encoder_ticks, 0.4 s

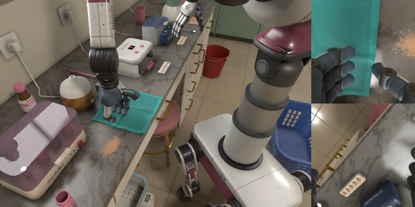R joints 107 -15 26 69 -32 -43 -44, 549 17 915, 0 0 -100, 0 100 0, 126, tips 0 -75 145, 23 74 147, 0 74 147, -23 74 147. L joints 105 30 -36 121 -64 35 -23, 207 497 835, 4 -4 -100, -71 70 -6, 23, tips 0 21 145, 23 -20 147, 0 -20 147, -23 -20 147. Torso joints 310. Camera -343 584 1403, 66 -29 -69, -40 -92 0
3262,1880,2346,2828,1689,1558,1545,126,0,-75,145,23,74,147,0,74,147,-23,74,147,3244,2392,1638,3426,1322,2443,1785,23,0,21,145,23,-20,147,0,-20,147,-23,-20,147,310

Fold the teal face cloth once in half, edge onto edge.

3262,1880,2346,2827,1689,1557,1545,126,0,-75,145,23,74,147,0,74,147,-23,74,147,3179,2414,1681,3375,1350,2446,1774,24,0,21,145,23,-20,146,0,-20,147,-23,-20,147,310
